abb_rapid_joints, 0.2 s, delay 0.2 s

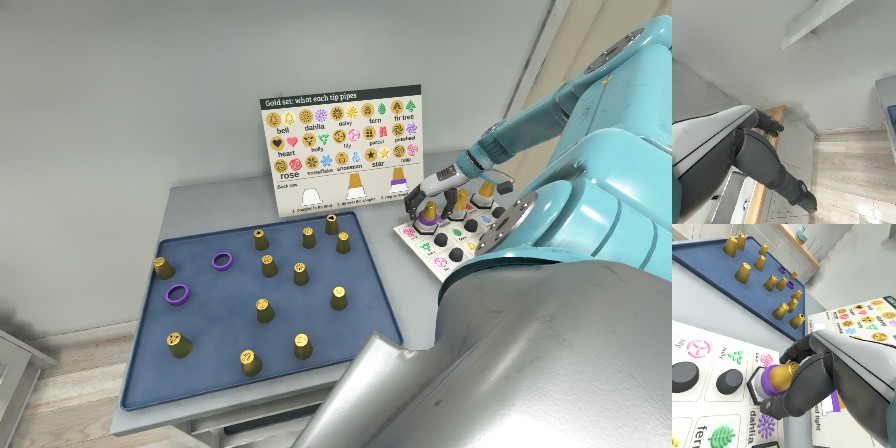R joints 22 100 -76 72 3 49 60, 254 -627 882, 0 0 -100, 81 58 0, 60, tips 15 9 125, 21 84 125, 4 84 125. L joints 124 26 -54 64 68 -115 31, 521 225 1426, 0 0 -100, -100 0 0, 96, tips 15 12 123, 21 -106 124, 4 -106 125. Torso joints 346. Base. Head -52 46. Camera 105 -64 1403, 43 -55 -72, -79 -62 0
T_ROB_R: MoveAbsJ [21.9,100.3,-75.7,71.7,2.8,48.6,60.3], vmax, fine, tool0;
T_ROB_R: g_MoveTo 60.0;
T_ROB_R: Set_thumb [15.0,9.2,124.6];
T_ROB_R: Set_index [21.3,84.2,125.4];
T_ROB_R: Set_middle [3.8,84.2,125.1];
T_ROB_L: MoveAbsJ [124.3,25.7,-54.1,64.1,67.6,-115.0,31.0], vmax, fine, tool0;
T_ROB_L: g_MoveTo 96.0;
T_ROB_L: Set_thumb [15.2,12.0,123.1];
T_ROB_L: Set_index [21.2,-105.7,124.2];
T_ROB_L: Set_middle [4.1,-106.2,125.3];
Set_torso [346.0];
Set_base [0.0,0.0,0.0];
Set_head [-52.0,46.0];

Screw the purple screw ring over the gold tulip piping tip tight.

T_ROB_R: MoveAbsJ [21.6,99.6,-74.6,70.3,0.2,51.3,60.2], vmax, fine, tool0;
T_ROB_R: g_MoveTo 60.2;
T_ROB_R: Set_thumb [15.1,8.5,124.6];
T_ROB_R: Set_index [21.4,84.0,125.4];
T_ROB_R: Set_middle [3.8,84.4,125.2];
Set_base [0.0,0.1,0.0];
